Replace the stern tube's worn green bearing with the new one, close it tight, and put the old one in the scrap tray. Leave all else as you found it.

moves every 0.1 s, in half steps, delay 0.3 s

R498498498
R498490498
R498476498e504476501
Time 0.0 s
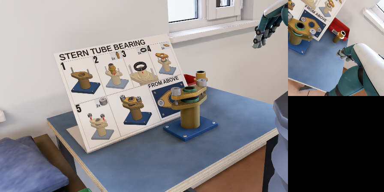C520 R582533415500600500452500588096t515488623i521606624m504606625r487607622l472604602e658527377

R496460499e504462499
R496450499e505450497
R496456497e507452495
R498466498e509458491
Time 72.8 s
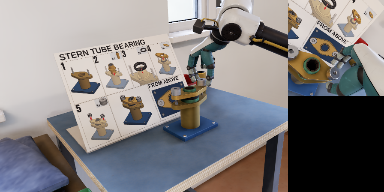C520 R539559437499600500455500589039t515519625i524574625m506574625r490540566l479539559e618543385

R498498498500558498500
R498498498500554498500
R498498500500534498500
hold
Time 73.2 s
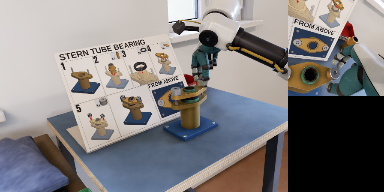C520 R539559437499600500495500600039t515519625i524574625m506574625r490540566l479539559e604545376

hold
hold
hold
R499500496t500506500i500496501m500496501
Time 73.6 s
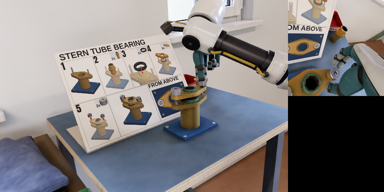C520 R539559437500600500521500598039t515519625i524574625m506574625r490540566l479539559e596544375

hold
Rt500506500i500496500m500495500
R500496498t500505500i500494500m500494500
R500494498t500505500i500494500m500494500
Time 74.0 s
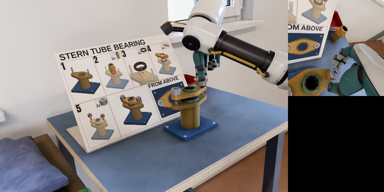C520 R539559437500600500520500598034t515523625i524572626m506572625r490540566l479539559e596545375

Rt500505500i500494500m500495500
Rt500500499i500494500m500499500
Rt500506498i499496499m500496498
R500498498500498500500t501513496i498494498m500494497r500500497l500500498
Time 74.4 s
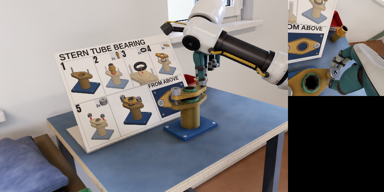C520 R539559437500600500520500598023t515528625i524565626m506566626r490540566l479539559e596545375

R500500498500484500500t501516496i498493497m500493497l501500497
R500500498500470500500r500500497
R500500498500462500500t501515496m500493498r500500497l501501498
R500500498500460500500t501516495i499492497r500500497l500500498
R500500498500460500500t501517495r500500497l500500498
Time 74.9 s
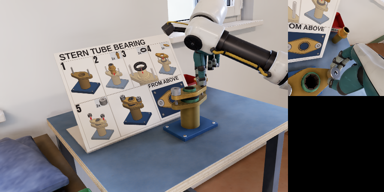C520 R539559437500600500513500599020t515529624i523564625m506564625r490540563l479539557e597545375

R498500498500460500500m500492497r500500497l500500498
R498498500500460500500l500501498
R498498500500460500500
R498498500500462502500i499492498r499501498l500501498
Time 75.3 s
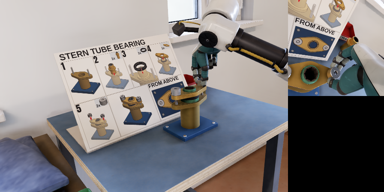C520 R539559437500600500488500599019t516530624i524564625m506564625r491540560l479540555e605545377

R498498500500462502500
R498498500500460500500
R498498500500460500500t500517495r500502499l500501499
R498498500500460500500
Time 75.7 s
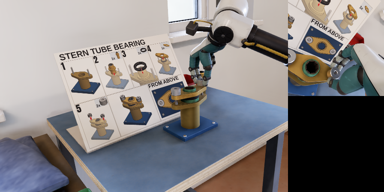C520 R539559437500600500461500592019t516529624i524564625m506564625r490540558l479541552e614544383

R498498498500460500500
R498498498500462502500
R498498498500462502500
R496498497500460500500
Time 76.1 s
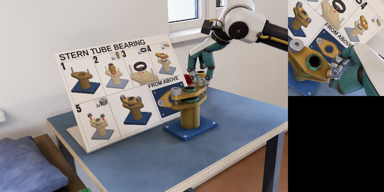C520 R539559437501600500433500574019t516529624i524564625m506564625r490542556l478542551e625539393

R496498497500460500500
R498498498500460500500
R498498498500462500500
R496498497500462500500
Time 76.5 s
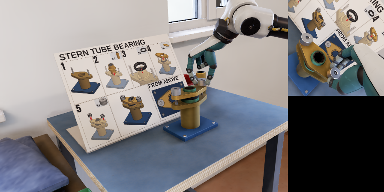C520 R539559437500600500415500553019t515529624i524564625m506564625r490542556l478542551e635530405

R496498497498462502500
R496496497498460502500
R496496497500460500500
R496496497500462500500
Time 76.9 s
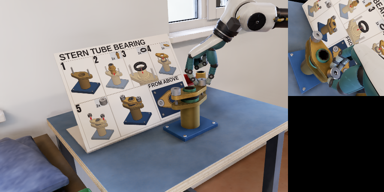C520 R539559437501600500405500530019t515530624i524564625m506564625r490542556l478542551e641517418

R496496497500462500500
R496496497500460500500
R496496497500460500500
R496498497500460500500
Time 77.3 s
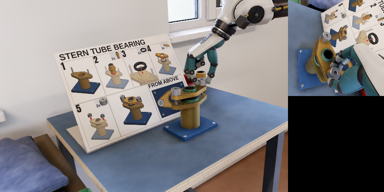C520 R539559437500600500400500499019t515530624i524564625m506564625r490542556l478542551e643504428

R496498497500460500500
R496498497500460500500
R496498497500462500500
R496498497498462500500
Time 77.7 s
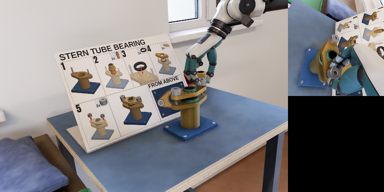C520 R539559437500600500403500474019t515529624i524563625m506564625r490542556l478542551e640500432

R496498497498460500500
R496498497500460500500
R497496495500460500500
R497496495500460500500
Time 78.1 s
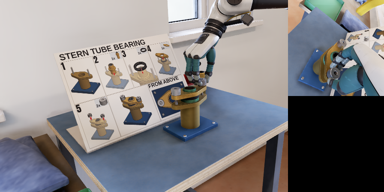C520 R539559437500600500416500445019t515529624i524563625m506564625r490542556l478542551e635504432

R497496495500460500500
R499496496500462498500
R499498496500462498500
R499496496500460498500
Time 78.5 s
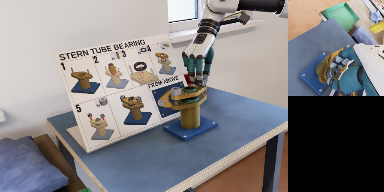C520 R539559437500600500436500423019t516529624i524563625m506563625r490542556l478542551e628510430

R498496498500460500500
R498496498500460500500
R499496496500464498500
R499496496500476498500
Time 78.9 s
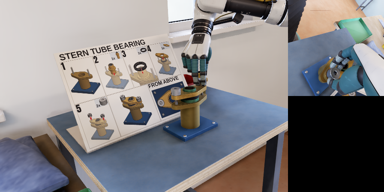C520 R539559437500600500456500410019t516529624i524563625m506564625r490542556l478542551e618516427

hold
hold
Rt499513496i499494498m500495498
Rt500505499i500498500m500498500
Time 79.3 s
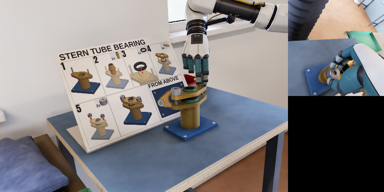C520 R539559437499600500480500402019t516529624i524563625m506563625r490542556l478542551e610520425

Rt500499500i500501500m500501500
Rt500497500i500503500m500503500
Rt500496500i500505500m500505500
R500498498t499491500i500510500m500510500r500500503l501498502
Rt499493500m500508500r500499504l501497504
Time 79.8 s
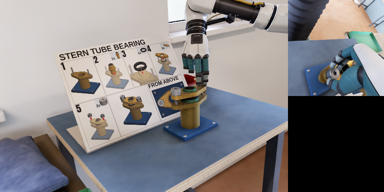C520 R539559437500600500480500402023t516527625i524564625m506564625r490542556l478542551e609520425

Rt499496500r500500505l500499504
Rm500501500r500499504l500499503
Rt500501500r500500503
Rl500500502
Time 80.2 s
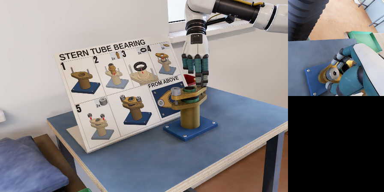C520 R539559437500600500480500402040t515519625i524574625m506574625r490542559l479540554e609520424

Rr500500502l500500502
Rr500500502
Rl501500502
Rr500499501
R500496498500504500500r500499501
R500496498500522500500r500499501l500500501
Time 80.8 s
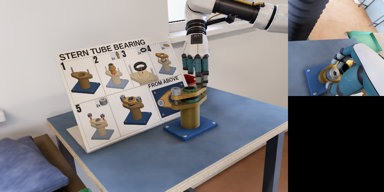C520 R539559437500600500480500402040t515519625i524575625m506574625r490541564l478539558e609520424

R500498498500544500500
R502498498500556500500
R500496498500558500500
R500496498500558500500
R499498496500558500500
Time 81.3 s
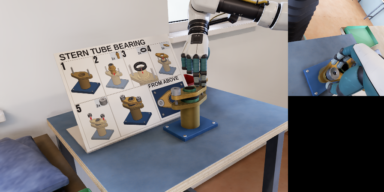C520 R539559437500600500469500405040t515519625i524575625m506574625r490540566l479539559e615518426

R499498496502558500500
R498498498502558502500
R498498498500558502500
R498498498500556502500
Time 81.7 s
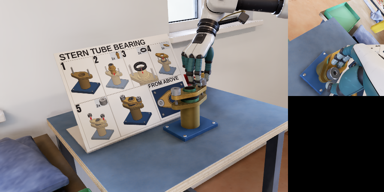C520 R539559437501600500429501429040t515519625i524575625m506574625r490540566l479539560e628510430

R498498498500556500500
R498498498500558500500
R497498495500558500500
R499498496500558500500
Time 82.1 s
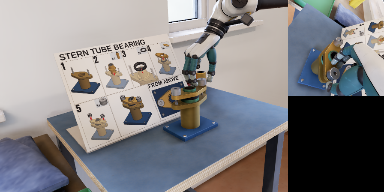C520 R539559437500600500407500464040t515519625i524575625m506574625r490540566l479539560e638500432

R498498498500558500500
R498498498502558500500
R498498498502558500500
R498498498500560500500
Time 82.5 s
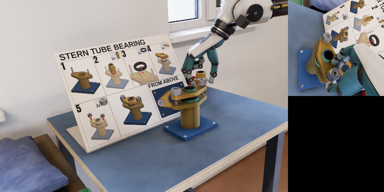C520 R539559437500600499400500505040t515519625i524575625m506574625r490540566l479539560e643505428

R498500500500558498500
R496500499500558498500
R496500499500558498500
R498500498500558498500
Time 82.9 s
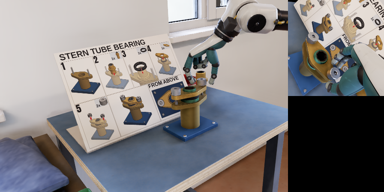C520 R539559437499600499411499545040t515519625i524575625m506574625r490540566l479539560e640523412

R498500498500558498500
R498500498500558498500
R498498498501558496500
R498498498501556496500
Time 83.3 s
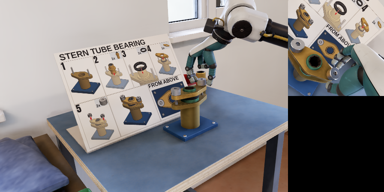C520 R539559437499600499433500574040t515519625i524575625m506574625r490540566l479539560e626539393

R496498497500556498500
R496500497500558498500
R498498498500558498500
R498498498500554498500
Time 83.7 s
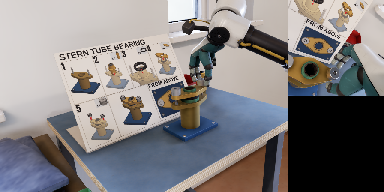C520 R539559437499600500474500597040t515519625i524575625m506574625r490540566l479539560e610545380

R498498498500534500500
hold
hold
hold
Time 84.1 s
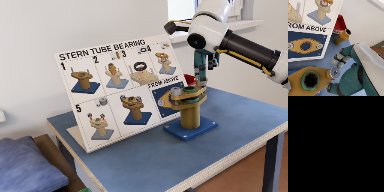C520 R539559437500600500515500599040t515519625i524575625m506574625r490540566l479539560e598545375

hold
Rt500506500i499495500m500495500
R498502498
R500500498t500506500i500495500m500495500
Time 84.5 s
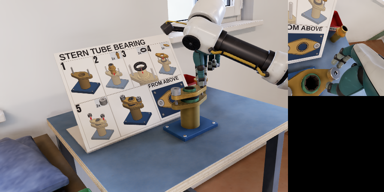C520 R539559437500600500520500598040t515519625i524575625m506574625r490540566l479539560e596545375

R501496496t500505500i500495500m500495500
R500492498t500505500i500495500m500495500
Rt500505500i500495500m500495500
Rt500500499i500495500m500499500
